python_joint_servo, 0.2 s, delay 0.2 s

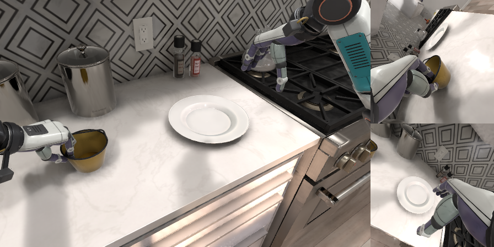R joints 70 42 -29 113 54 -113 40, 527 -228 247, 0 0 -100, 100 0 0, 93, tips 15 -10 122, 21 103 119, 4 105 123, -13 105 119, -28 101 98. L joints 69 33 -41 50 97 -77 -78, 684 231 62, 22 -18 -96, -20 95 -23, 0, tips 15 -40 122, 23 -55 121, 5 -54 123, -8 -28 68, -16 -30 59. Torso joints 405. Camera 159 218 520, 67 -42 -61, -52 -86 3
right.servo_j([1.213, 0.732, -0.498, 1.972, 0.944, -1.975, 0.695])
right.gripper.move(0.093)
right.move_thumb(0.015, -0.010, 0.122)
right.move_index(0.021, 0.103, 0.119)
right.move_middle(0.004, 0.105, 0.123)
right.move_ring(-0.013, 0.105, 0.119)
right.move_little(-0.028, 0.101, 0.098)
left.servo_j([1.201, 0.578, -0.717, 0.865, 1.697, -1.346, -1.355])
left.gripper.move(0.000)
left.move_thumb(0.015, -0.040, 0.122)
left.move_index(0.023, -0.055, 0.121)
left.move_middle(0.005, -0.054, 0.123)
left.move_ring(-0.008, -0.028, 0.068)
left.move_little(-0.016, -0.030, 0.059)
torso.move(0.405)

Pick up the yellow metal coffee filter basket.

right.servo_j([1.214, 0.730, -0.499, 1.974, 0.944, -1.976, 0.696])
left.servo_j([1.216, 0.587, -0.713, 0.889, 1.694, -1.360, -1.324])
left.move_thumb(0.017, -0.059, 0.113)
left.move_index(0.022, -0.048, 0.119)
left.move_middle(0.006, -0.044, 0.118)
left.move_ring(-0.008, -0.028, 0.064)
left.move_little(-0.017, -0.031, 0.057)
